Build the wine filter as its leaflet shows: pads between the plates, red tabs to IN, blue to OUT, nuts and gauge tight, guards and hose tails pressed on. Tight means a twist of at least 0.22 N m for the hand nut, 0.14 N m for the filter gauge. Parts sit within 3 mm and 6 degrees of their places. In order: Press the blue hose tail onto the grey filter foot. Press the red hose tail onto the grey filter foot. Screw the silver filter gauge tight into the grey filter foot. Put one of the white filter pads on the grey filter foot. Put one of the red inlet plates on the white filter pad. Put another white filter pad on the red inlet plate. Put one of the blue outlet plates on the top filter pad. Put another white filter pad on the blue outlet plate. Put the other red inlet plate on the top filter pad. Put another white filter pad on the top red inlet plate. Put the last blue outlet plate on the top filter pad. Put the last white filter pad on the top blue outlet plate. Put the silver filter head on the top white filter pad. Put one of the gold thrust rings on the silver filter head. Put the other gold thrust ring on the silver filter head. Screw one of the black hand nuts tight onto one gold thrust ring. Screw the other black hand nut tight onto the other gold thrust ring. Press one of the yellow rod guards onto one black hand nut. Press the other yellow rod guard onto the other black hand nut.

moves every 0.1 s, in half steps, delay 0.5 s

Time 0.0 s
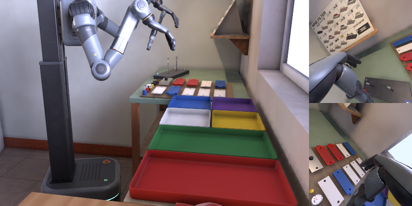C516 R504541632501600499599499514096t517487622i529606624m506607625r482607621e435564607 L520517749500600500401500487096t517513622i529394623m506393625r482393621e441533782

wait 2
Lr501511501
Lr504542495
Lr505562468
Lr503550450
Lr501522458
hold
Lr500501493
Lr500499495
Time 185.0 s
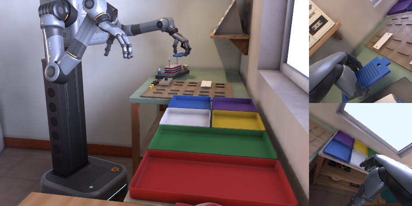C516 R459541570500600498588499453096t517487622i529606623m506607625r482607621e389564590 L538559746501600499410501544051t517487623i527420625m506420625r486457556e431528785

L497514506
L500508500
L500502500e500494503
hold
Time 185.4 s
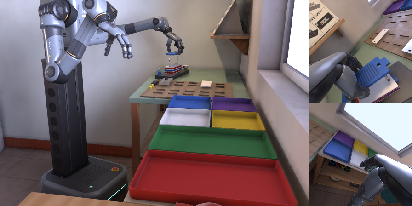C516 R459541571500600498589499453096t517487622i529606623m506607625r482607621e389564590 L530561757500600499411501547051t517487623i527420625m506420625r486457556e422528785

L500500500
hold
hold
L499502501500502500500
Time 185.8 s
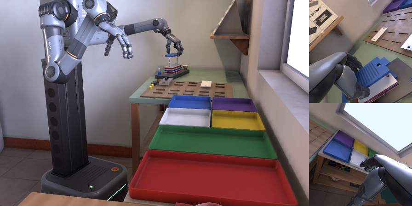C516 R459541570500600498588499453096t517487622i529606623m506607625r482607621e388564590 L530562758500600499411500547051t517487623i527420625m506420625r486457556e422528785

L497504503500504500500
L497504503
L499504501
L500504500
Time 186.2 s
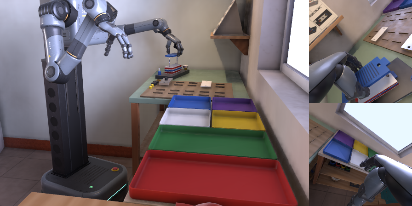C516 R459541570500600498588499453096t517487622i529606623m506607625r482607621e388564590 L530562758500600500411500546051t517487623i527420625m506420625r486457556e422528785

L499506499
L499510499
L499512499
hold
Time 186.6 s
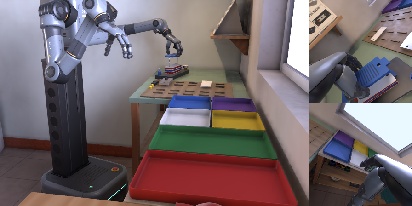C516 R459541570500600498588499453096t517487622i529606623m506607625r482607621e389564590 L530563758500600499412500548051t517487623i527420625m506420625r486457556e421528785

hold
hold
L499518501
L499536501499500499500
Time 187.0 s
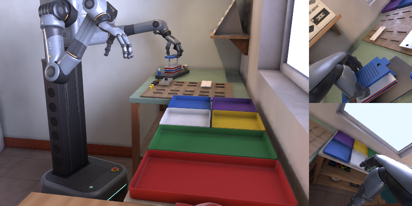C516 R459541570500600498588499453096t517487622i529606623m506607625r482607621e389564590 L529565758500600500412500548051t517487623i527420625m506420625r486457556e421529785

L500546500
L500546500t501478497
L500536500
L500524500t501484498i499509499m500509498
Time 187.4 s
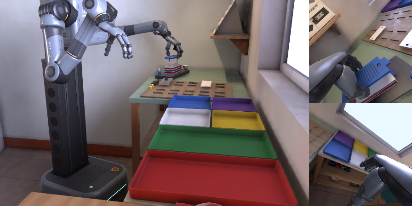C516 R459541570500600498588499453096t517487622i529606623m506607625r482607621e389564590 L529568758500600499412500548051t517487623i527420625m506420625r486457556e421529784

L500516500t501494500i500503500m500503500
L500512500t501500500i500499500m500499500
Lt500501500i500498500
Lt500501500i500498500m500498500
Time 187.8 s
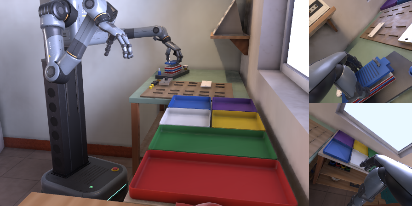C516 R459541571500600498588499453096t517487622i529606623m506607625r482607621e389564590 L530576758501600499412501548051t517487623i527420625m506420625r486457556e420532783

Lt500502500i500498500m500498500
Lt500505500i500495500m500494500r500501502
Lt500508500i501491500m500491500r500501505
Li501493500r500501505
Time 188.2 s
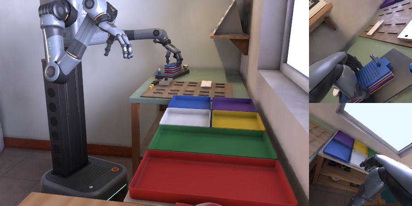C516 R459541570500600498588499453096t517487622i529606623m506607625r482607621e389564590 L530579758501600499412501548054t518490624i527419625m506419625r486457556e420533782

Lt500503500r500501505
Lr500501505
L500498500r500501504
L500482500r500501503
